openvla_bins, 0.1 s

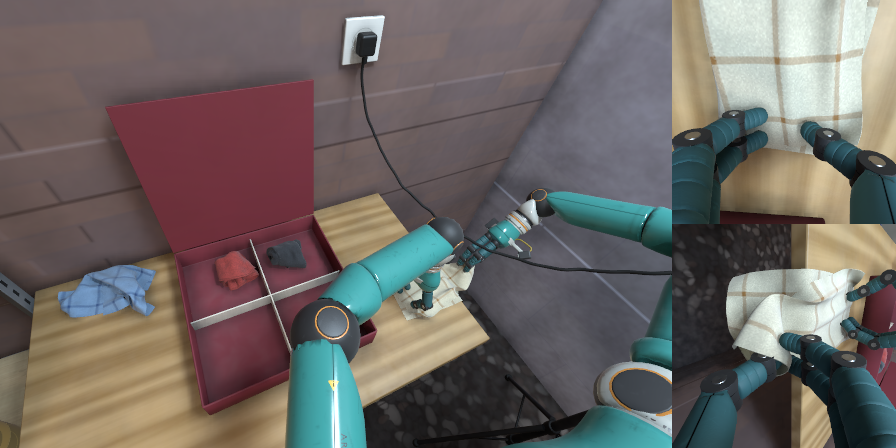R 339 105 851, -70 67 25, -54 -26 -80, 0, tips 0 -5 146, 12 4 147, -12 5 147. L 176 170 786, -9 63 77, 43 72 -54, 28, tips 0 23 145, 12 -22 147, -12 -22 147. Base. Camera 1447, 8 -65 -75

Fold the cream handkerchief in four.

123 129 127 128 128 128 0 128 128 128 128 128 128 128 128 128 121 130 125 128 128 128 62 128 128 128 128 128 128 128 128 128 128 128 128
